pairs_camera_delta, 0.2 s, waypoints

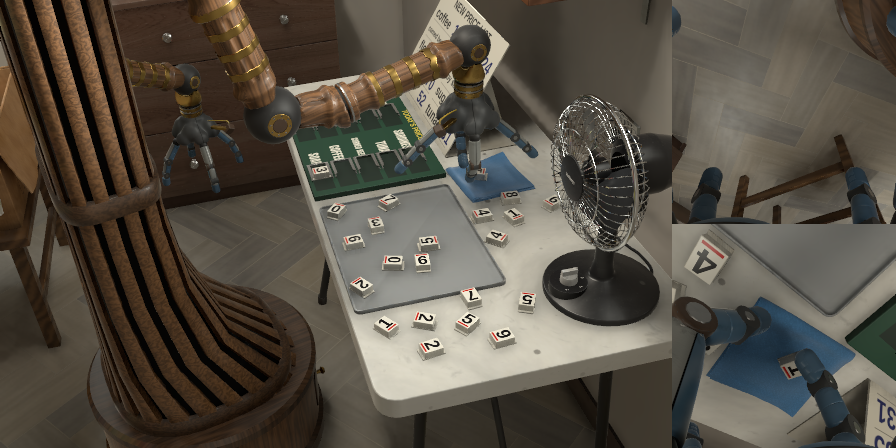R 284 -122 1769, 7 81 58, -11 -58 81, 37, tips 0 -29 179, 146 0 157, 0 28 179, -145 0 158. L -379 -157 2333, 8 81 58, 44 50 -75, 195, tips 0 110 179, 110 0 179, 0 -110 179, -110 0 179. Base. Camera 1774, -8 -81 -58

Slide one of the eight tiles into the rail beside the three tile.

R: position x=+47 y=+12 z=-9 rotation rx=+0.2 ry=+1.0 rz=+0.3 grip=-1 thumb thumb_x=+0 thumb_y=+0 thumb_z=+0 index index_x=+0 index_y=+0 index_z=+0 middle middle_x=+0 middle_y=+0 middle_z=+0 ring ring_x=+0 ring_y=+0 ring_z=+0 | L: position x=+0 y=+0 z=+0 rotation rx=+0.0 ry=+0.1 rz=+0.0 | base forward=+0 left=+0 turn_left=-0.1
